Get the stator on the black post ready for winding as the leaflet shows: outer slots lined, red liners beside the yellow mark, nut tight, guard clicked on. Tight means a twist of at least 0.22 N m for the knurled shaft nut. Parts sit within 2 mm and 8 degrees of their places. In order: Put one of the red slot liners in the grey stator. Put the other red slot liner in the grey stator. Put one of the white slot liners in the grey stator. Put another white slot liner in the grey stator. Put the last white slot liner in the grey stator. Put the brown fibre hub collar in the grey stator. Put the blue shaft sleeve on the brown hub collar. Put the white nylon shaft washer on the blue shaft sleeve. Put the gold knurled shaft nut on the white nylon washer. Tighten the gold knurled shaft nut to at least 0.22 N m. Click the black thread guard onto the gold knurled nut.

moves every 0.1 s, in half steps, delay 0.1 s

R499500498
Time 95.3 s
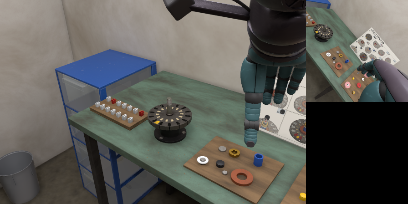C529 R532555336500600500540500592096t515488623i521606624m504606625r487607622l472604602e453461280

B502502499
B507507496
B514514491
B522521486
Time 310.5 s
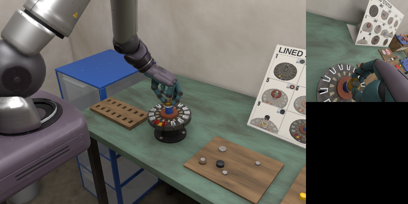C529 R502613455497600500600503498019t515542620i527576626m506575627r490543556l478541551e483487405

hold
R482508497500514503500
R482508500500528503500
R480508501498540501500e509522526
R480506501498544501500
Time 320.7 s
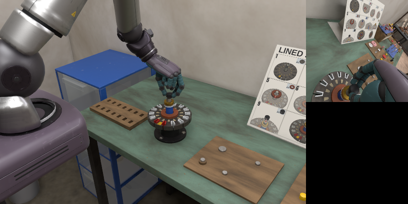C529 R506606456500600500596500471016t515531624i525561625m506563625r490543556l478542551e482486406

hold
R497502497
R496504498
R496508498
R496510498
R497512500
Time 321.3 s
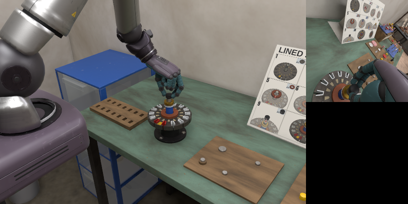C529 R506607456500600500596500471016t515531624i525561625m506563625r490543556l478542551e482487406

R499512498
R499508498
R500506497
hold
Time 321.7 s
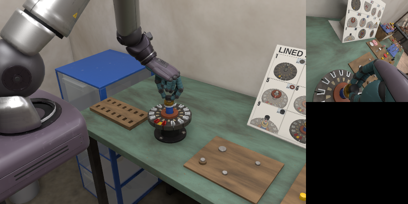C529 R505609456500600500596500471016t515531624i525561625m506563625r490543556l478542551e483488408

hold
R499500498
hold
hold
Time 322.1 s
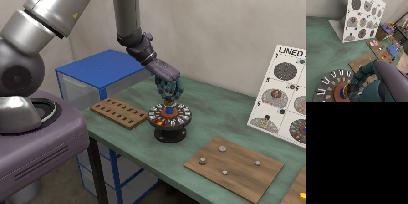C529 R505610456500600500596500471016t515531624i525561625m506563625r490543556l478542551e483488408

R500502497t503519493i497489496m499491496
R500504497
R500508497t503520493
R499510496
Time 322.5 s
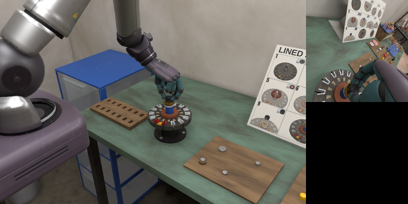C529 R505610457500600500596500471016t515531624i524561625m506562624r490543556l478542551e483488408

R499512496
R498512494
hold
hold
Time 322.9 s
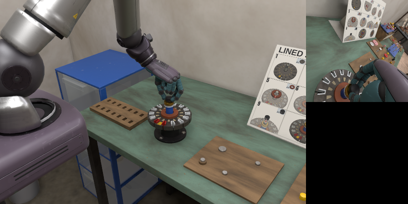C529 R505611457500600500596500471016t515531624i524561625m505562624r490543556l478542551e483489408

hold
R499506496t501510497i499494498m500496499
R499502496t500501500i500500501m500499500
R499500496t500498500i500502500m500502500
R497494497t500496500i500504500m500504500
R497482497t500490500i500512499m500511500r500499502l500499501
R497464497t500484500i500519499m500518501r500496504l501497503
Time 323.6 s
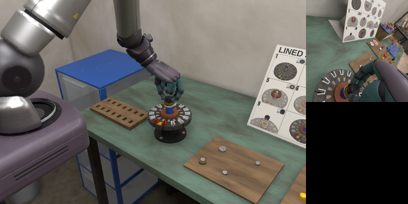C529 R505611456500600500596500471021t515528624i524563625m505564624r490543556l478542551e483489408

R498438494t500488500i500514500m501513501r500499505l500499504
R498412491i500506500r500499503l500499503
R496396477r500501505l501499506
R496394461
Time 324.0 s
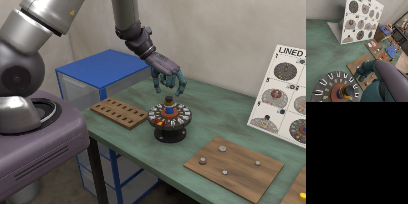C529 R505602456500600500596500471051t515514624i524580625m506580625r490541560l478540554e479483404

R492420451
R493448448r500500502
R494476463
R497490479r500499501
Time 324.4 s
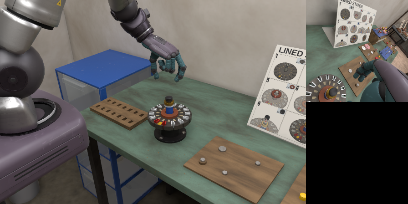C529 R504588450500600500596500471051t515514624i524579625m506580625r490541565l479539559e470474393

Rr500499501
hold
hold
hold
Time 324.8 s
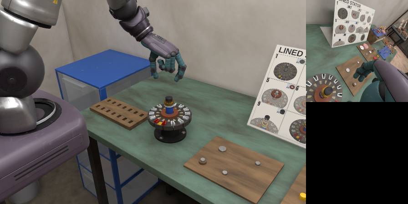C529 R504587447500600500596500471051t515514624i524579625m506580625r490540566l479539559e469472391

hold
hold
hold
hold
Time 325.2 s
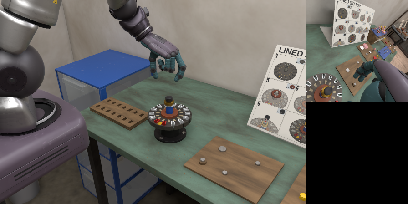C529 R504587447500600500596500471051t515514624i524579625m506580625r490540566l479539559e469472391

hold
hold
hold
hold
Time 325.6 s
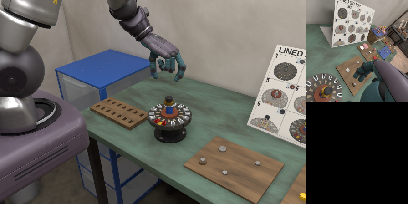C529 R504587447500600500596500471051t515514624i524579625m506580625r490540566l479539559e469472391

done
